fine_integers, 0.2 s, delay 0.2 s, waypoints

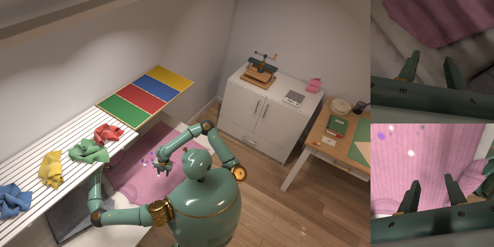R 422 56 889, 0 0 -100, -70 -71 0, 44. L 661 375 858, 53 -27 -81, -60 56 -57, 44. Base. Camera -421 519 2302, 58 -41 -70, -51 -86 8
42169,5643,88921,29069,-11867,-62,4416,66105,37468,85815,-11280,24191,-6861,4434,0,0,0

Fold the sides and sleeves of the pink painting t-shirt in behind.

42193,5695,88889,29056,-11902,-46,4416,66086,37467,85849,-11333,24135,-6886,4435,2901,-4228,671
